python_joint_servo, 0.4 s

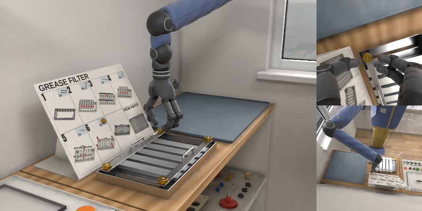R joints 91 23 -110 101 -71 -3 3, 723 -37 60, 1 0 -100, -96 27 -1, 40, tips 0 -32 160, 15 30 161, -15 30 161. Torso joints 840. Base. Camera 56 973 488, 54 -80 -28, -83 -56 -1
arm.servo_j([1.589, 0.399, -1.912, 1.763, -1.241, -0.059, 0.055])
arm.gripper.move(0.040)
arm.move_thumb(0.000, -0.032, 0.160)
arm.move_index(0.015, 0.030, 0.161)
arm.move_middle(-0.015, 0.030, 0.161)
torso.move(0.840)
base.move(0.000, 0.000, 0.000)

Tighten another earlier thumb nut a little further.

arm.servo_j([1.688, 0.334, -1.937, 1.887, -1.231, -0.006, 0.235])
arm.gripper.move(0.080)
arm.move_thumb(0.000, -0.053, 0.177)
arm.move_index(0.015, 0.050, 0.178)
arm.move_middle(-0.015, 0.050, 0.178)
torso.move(0.835)
base.move(0.000, 0.000, -0.001)
